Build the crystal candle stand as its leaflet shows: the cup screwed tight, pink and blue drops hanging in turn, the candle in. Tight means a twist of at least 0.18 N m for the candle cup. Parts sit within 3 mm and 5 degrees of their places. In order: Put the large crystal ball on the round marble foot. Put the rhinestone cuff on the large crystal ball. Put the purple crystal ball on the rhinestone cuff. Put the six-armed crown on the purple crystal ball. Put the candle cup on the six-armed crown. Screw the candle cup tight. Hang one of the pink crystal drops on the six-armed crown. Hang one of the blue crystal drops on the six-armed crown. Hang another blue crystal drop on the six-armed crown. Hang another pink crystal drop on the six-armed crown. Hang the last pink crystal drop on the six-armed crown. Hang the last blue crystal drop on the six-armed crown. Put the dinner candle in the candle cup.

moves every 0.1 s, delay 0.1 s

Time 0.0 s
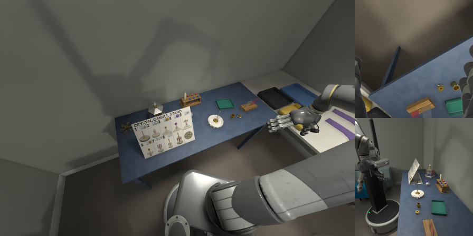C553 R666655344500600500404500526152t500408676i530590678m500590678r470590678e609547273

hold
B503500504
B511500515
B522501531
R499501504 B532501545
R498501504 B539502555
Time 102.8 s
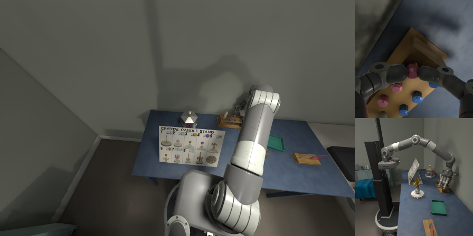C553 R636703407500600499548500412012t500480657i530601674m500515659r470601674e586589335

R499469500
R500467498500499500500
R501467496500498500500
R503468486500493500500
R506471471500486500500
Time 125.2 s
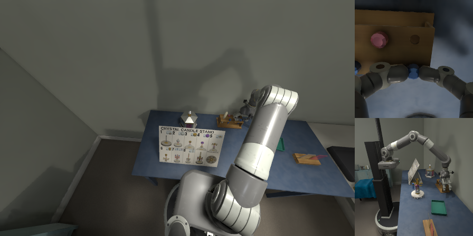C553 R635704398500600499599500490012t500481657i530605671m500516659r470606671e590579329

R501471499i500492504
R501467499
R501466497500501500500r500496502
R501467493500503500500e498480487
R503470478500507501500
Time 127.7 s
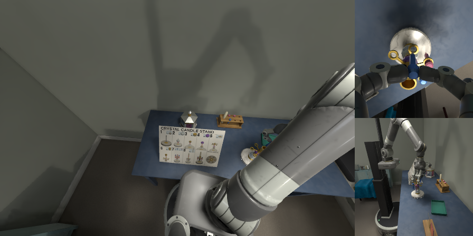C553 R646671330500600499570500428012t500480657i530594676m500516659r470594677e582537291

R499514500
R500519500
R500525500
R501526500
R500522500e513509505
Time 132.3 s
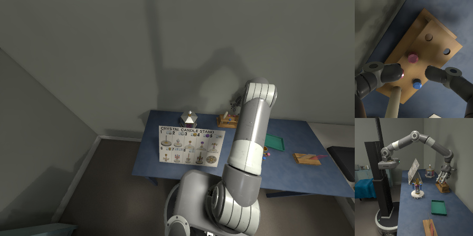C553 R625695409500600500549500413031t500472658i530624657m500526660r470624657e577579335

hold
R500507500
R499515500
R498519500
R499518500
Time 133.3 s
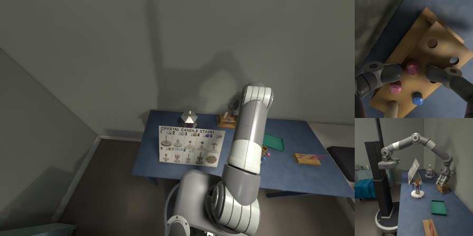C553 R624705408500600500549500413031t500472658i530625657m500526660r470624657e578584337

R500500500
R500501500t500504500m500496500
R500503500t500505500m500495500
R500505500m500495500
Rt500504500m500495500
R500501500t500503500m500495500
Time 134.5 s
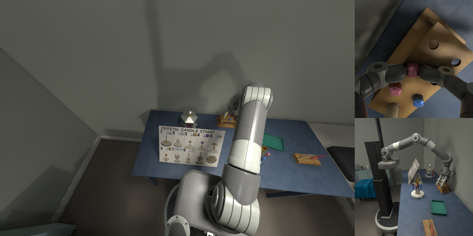C553 R624706408500600500549500413015t500478657i530624657m500516659r470623659e578585337

Ri500492506m500477486r500492506
Rt500516493i500492506m500476486r500492506
R500499501i500492506r500491507
R499498501i500492505m500476485r500496503
R499498500t500515492i500492505
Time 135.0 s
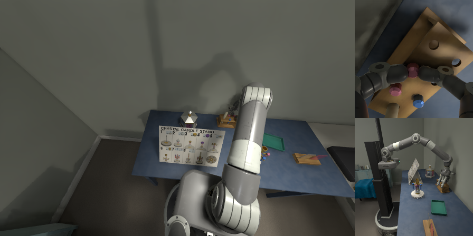C553 R624706409500600500549500413012t500480657i530613666m500515659r470608670e578585337

R500497500i500492505m500475484
R500495500i500493504r500499500
R500487499i500493504
R500479499i500493504
R500472499i500494503r500496502
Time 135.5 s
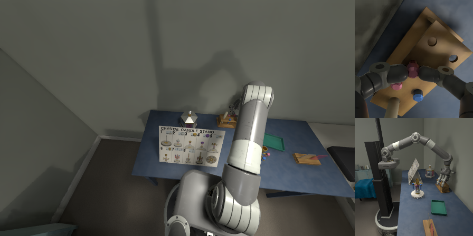C553 R624702408500600500549500413012t500480657i530602672m500515659r470607671e577583337

R501468498i500494503r500493504
R502466496
R503466491r500494503
R501469476
R500473460
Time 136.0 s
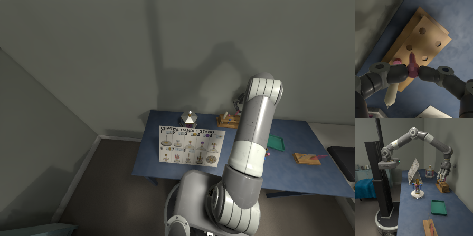C553 R625684405500600500549500413012t500480657i530595676m500515659r470600674e575572332

R500476451r500497501
R502480448e498461468
R503484448
R502485448r500498501
R501486447
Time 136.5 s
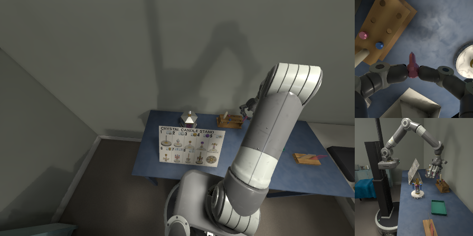C553 R626672378500600501549501413012t500480657i530595676m500515659r470596676e572550316

R501487446
R502488445
R502490445
R501493446
R501495448
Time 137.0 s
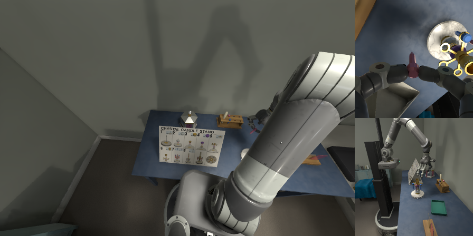C553 R626666348500600501549501413012t500480657i530595676m500515659r470594677e569535297

R502498448
R502501449
R502505455
R501508464
R500511478t500513493i500499501m500476485
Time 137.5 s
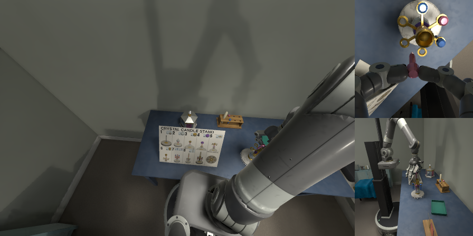C553 R627666321500600501549500413012t500480657i530595676m500515659r470594677e567528283

R500513490t500510495i500496502m500481489r500497501
R500509496t500506498i500495502m500486493r500496502
Ri500497501m500488494r500497501
R499499500i500501500r500500499
Rr500502499
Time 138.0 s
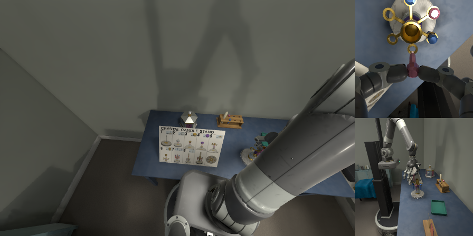C553 R627671316500600500549500413013t500479658i530591678m500515660r470591678e568529282

hold
hold
R501506500i500501499r500501500
R500512500
R500515500
R500515500
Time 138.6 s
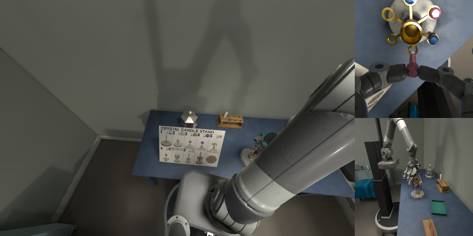C553 R627673316500600500549500413013t500479658i530594677m500515660r470594677e570529284

R499519500
R499524499
R499525499t500507496m500487492
R500522499t500509495m500484491
R500516499t500511494m500482489
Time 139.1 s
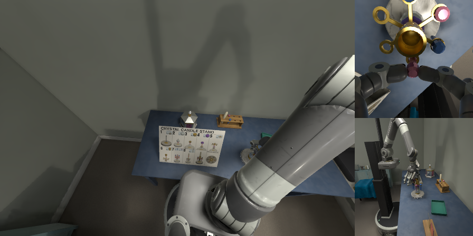C553 R627685316500600500549500413013t500479658i530594676m500515660r470594677e576534290

R500511500500500500500t500512493m500479487
Rt500512494m500480488
R500501500t500508497i500497501m500485492r500497501
Rt500506498i500498501m500488494r500498500
Ri500499500r500499500
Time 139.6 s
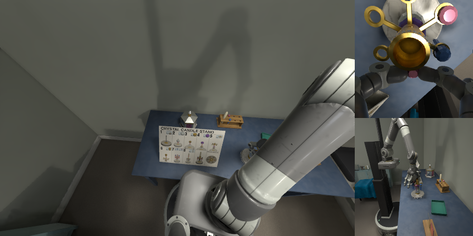C553 R627690316500600500549500413012t500480657i530594676m500515659r470594677e579537293

Rt500505498i500501500m500490495
Rt500502499i500501500m500496498
Rt500499500m500501500
Rt500498500m500502500
Rt500497500i500499500m500503500
Rt500496500m500503500
Rt500492501i500515492m500508500r500514493
Ri500521489r500517491
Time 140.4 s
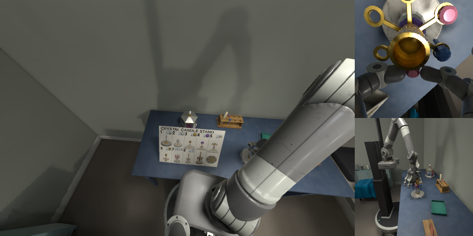C553 R627690316500600500549500413020t500476657i530593677m500519660r470593677e579537293

Rt500497500i500521488r500522488
Ri500516489r500519487
R500499500t500501500i500512490r500514489
R500491501i500509492r500506494
R500480502i500506495e490490487
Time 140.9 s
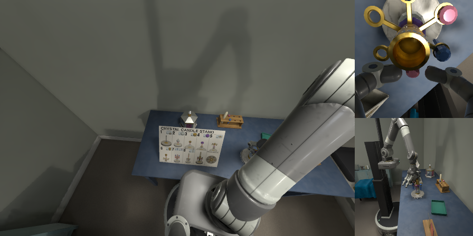C553 R627690316500600499549500413031t500472657i530620661m500526660r470618663e579537293

R499466506
R498458511
R496461525
R494469539
R493480547
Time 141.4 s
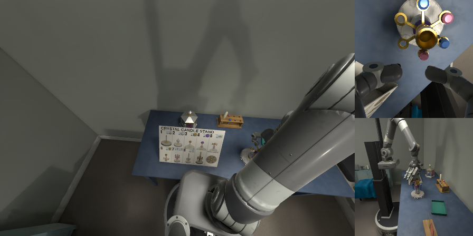C553 R625671324500600500549500413031t500472658i530625657m500526660r470617663e569530286

R492489549
R492497551
R492502552
R491505553
R491506553
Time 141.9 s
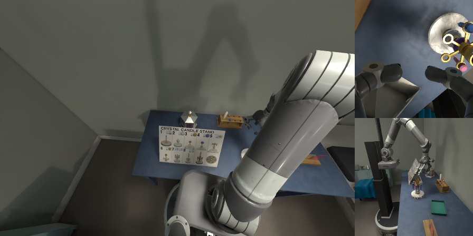C553 R621667352500600499549499413031t500472658i530624657m500526660r470617663e567534296

R491509552
R492511551
R494514550
R495516549
R495518547e506529528
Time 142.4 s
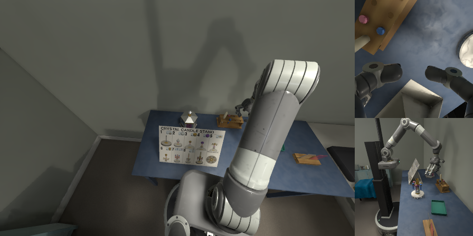C553 R617673381499600499549499413031t500472658i530624657m500526660r470617663e567547314

R496521546
R496525545
R495529542
R496530533
R498528523
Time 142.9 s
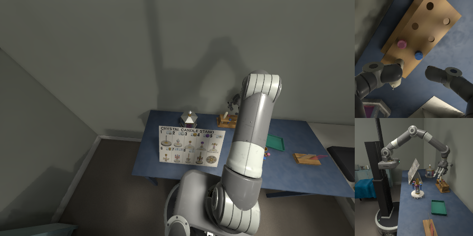C553 R614687405499600498549499413031t500472658i530624657m500526660r470617663e570566331

R500521512
R500514504
R500506500
hold
hold
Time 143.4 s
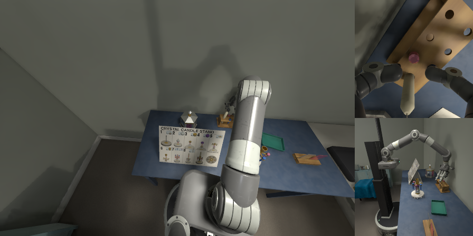C553 R613695410500600499549500413031t500472658i530624657m500526660r470617664e571576336

hold
R501507500
R501514500
R500516499
R500515498
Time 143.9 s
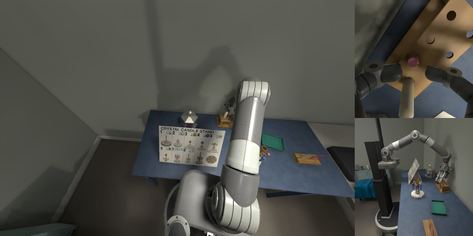C553 R613699410500600499549500413031t500472658i530624657m500526660r470617664e571578337

R499513498
R500510499
R500506500
hold
hold
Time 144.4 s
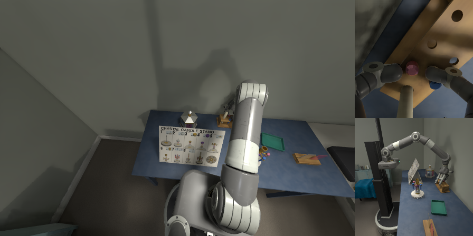C553 R613705409500600499549500413031t500472658i530624657m500526660r470617664e572581338

hold
R499502500t500505500m500496500r500508493
R499505501
Rm500496500r500507494
Rt500503500m500496500
Rt500503500m500496500
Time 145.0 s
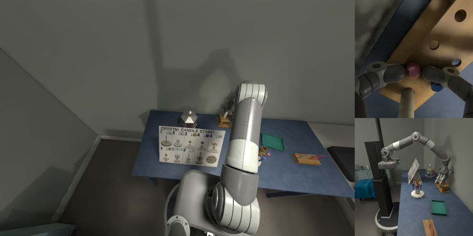C553 R613706409500600499549500413023t500476658i530624657m500522660r470622659e572582338

Rm500496500
Rt500503500m500496500
Rt500504500m500496500
Rt500501499m500496499
Rt500507496i500495505m500487493r500497502
Rt500513492i500493506m500478486r500494505
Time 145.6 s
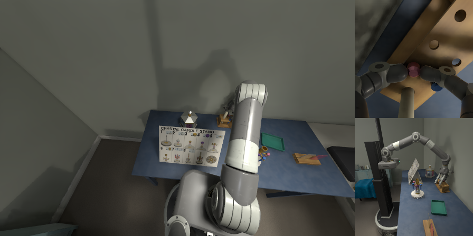C553 R613706410500600500549500413015t500479658i530624657m500518660r470624658e572582338

Rt500514492i500493506m500478486r500490508
R499499500t500512495i500492506m500482491r500491507
R499498500t500508497i500492506m500488494r500492506
R500498500t500506497i500492506m500489495
R500498500t500506497i500492505
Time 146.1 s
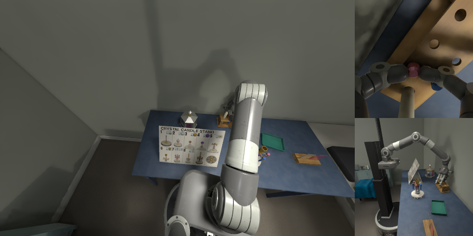C553 R613705410500600500549500413013t500480657i530613666m500516659r470609670e571582338

R501495500i500492505
R501488501i500492505m500488494
R500480501i500492505
R498473500
R498468500
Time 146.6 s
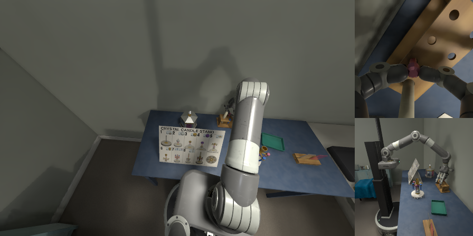C553 R613699410500600500549500413013t500480657i530602674m500516659r470608671e571579337

R500466498500498500500t500508496i500499500m500487493
R503466493500496500500t500509496m500484492
R508469478499491500500t500507497i500499500m500488494
R514474464499484500500i500498501m500487494e510466474
R516479456500479501500i500497501m500487493
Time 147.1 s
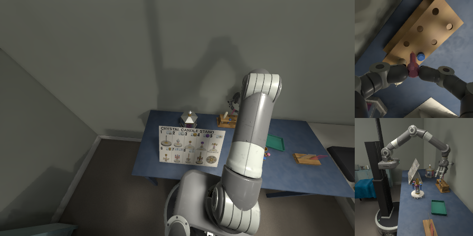C553 R615681403500600500558500419013t500480657i530599675m500516659r470608671e569566330

R516483452500476501500t500509496m500484492
R514486452499474500500t500511495m500482490
R513487453499473500500t500513494i500498500m500479488
R514488451499472500500t500514493m500477486
R516490449499471501500t500515492m500475484
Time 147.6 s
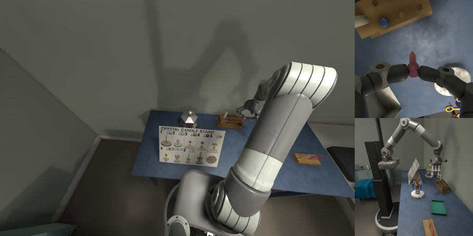C553 R624672377501600501590500456012t500480657i530595676m500516659r470608671e575548312

R517491450499472501500
R516492452499473500500
R515494453499475500500
R515497452499478500500
R513500458499483500500
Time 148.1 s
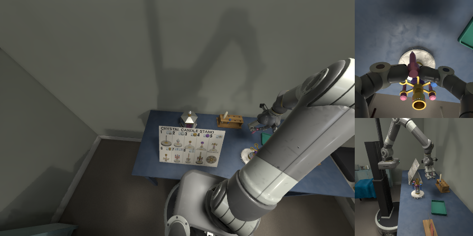C553 R632668350501600500600499507012t500481657i530594676m500516659r470608671e579537294

R509502466499488501500
R506504477499492501500
R504505486499496500500
R502504493t500514493i500500501m500477486
Rt500512494i500499501m500479488
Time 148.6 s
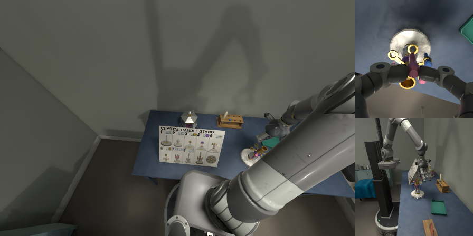C553 R636670336500600500597500524012t500481657i530594676m500516659r470608671e581534286

Rt500509496i500496502m500484491r500498501
Rt500506497m500488494
R500501500i500499500r500499500
R500507500i500502499r500499501
R501512500r500497501
R501515500
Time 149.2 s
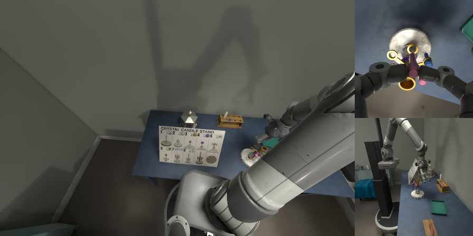C553 R636672335500600499597500524013t500480657i530592677m500516660r470606672e582535287

R500516499r500502499
R499518498
R499522498
R498523499
R498522499
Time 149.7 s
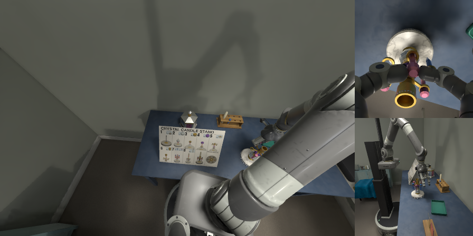C553 R636683335500600499597500524013t500480657i530593677m500516660r470605672e587539291

R498517500i500501500
R499512500
R499506500t500508496m500485492
Rt500507497m500488493
hold
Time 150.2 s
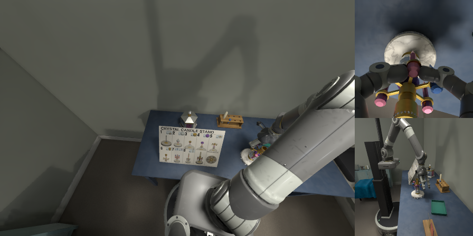C553 R636690335500600499597500524013t500480657i530594676m500516659r470606672e590543294

hold
Rt500503499m500494497r500501499
Rt500500499m500499500r500501500
Rt500498500m500501500
Rt500497500m500502500
Rt500496500m500503500
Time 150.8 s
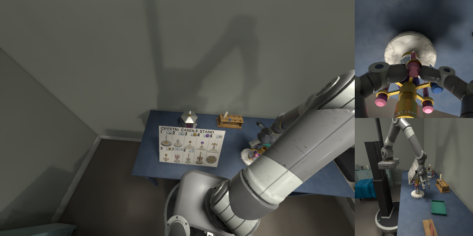C553 R636690335500600499597500524015t500479657i530594676m500517660r470605672e590542294

Rt500493500i500509496m500508500r500505497
Rt500495500i500517491m500508500r500512492
Ri500517490m500505500r500512491
Ri500516489r500511491
Ri500514489r500509492
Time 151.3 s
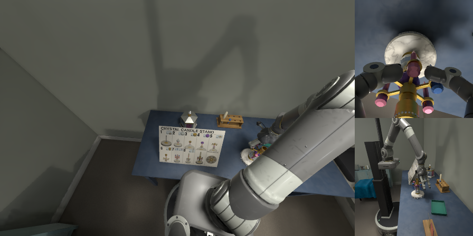C553 R635690335500600499597500524029t500473657i530608670m500525660r470614666e590543294

R500495500i500512491r500509492
R500487500i500508494r500509492
R497480506500499500500i500504497r500506494
R493476518500498500500i500501499r500503497
R489481531500497500500r500505496
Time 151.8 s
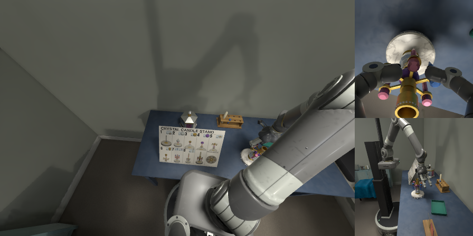C553 R635685336500600499597500524030t500472657i530624658m500526660r470621660e587540292

R486491541500496500500r500503497e495505512
R484501546500495500500r500503497
R483506548500494500500r500504496
R481509547500494500500r500505496
R481511543500494500500r500505496
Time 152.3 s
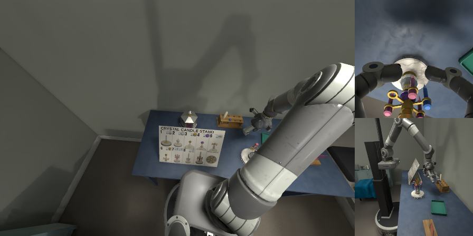C553 R627681358500600499595500533030t500472657i530624657m500526660r470619662e584543300

R482512542501494500500r500505496
R483511543501493500500
R483511543500494500500r500501499
R484513543501495500500
R486514539501496500500
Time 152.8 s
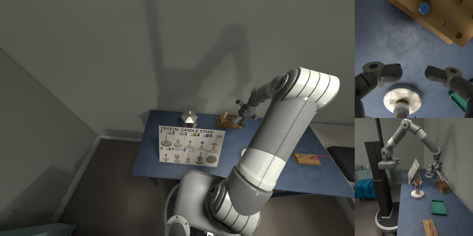C553 R617687382500600499590501544030t500472657i530624657m500526660r470625657e582554315

R489514533501497499500
R493512525501498499500
R494510516501498500500
R497507508
hold
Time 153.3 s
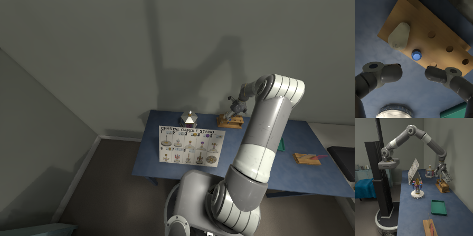C553 R611694399500600499587500549030t500472657i530624657m500526660r470625657e581565325

hold
R500500500
hold
R501504500
R503512500
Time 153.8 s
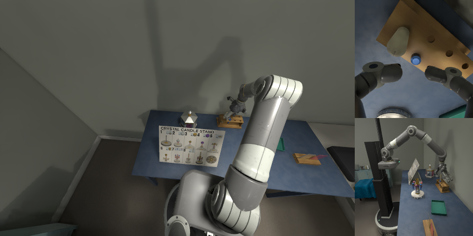C553 R611695399500600500587500549030t500472657i530624657m500526660r470625657e581566326

R504517501
R503517501
R502514500
R501512499
R501509499
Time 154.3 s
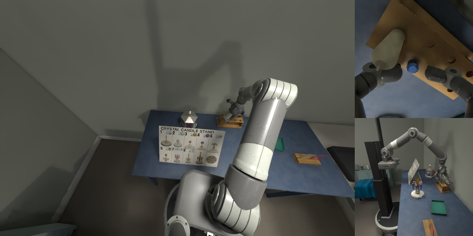C553 R613703400500600500587500549030t500472657i530624657m500526660r470625657e583571328

hold
hold
hold
hold
R499501500t500504500m500496500
R498502500t500505500
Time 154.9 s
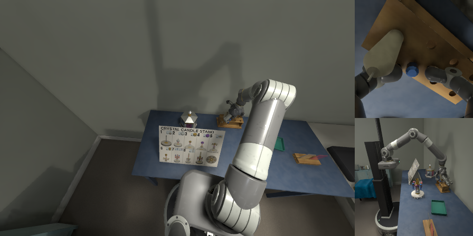C553 R613705400500600500587500549030t500472657i530624657m500526660r470625657e583572329

Rm500495500
Rt500504500m500495500
Rm500495500
Rt500503500m500495500
Rt500503500m500495500
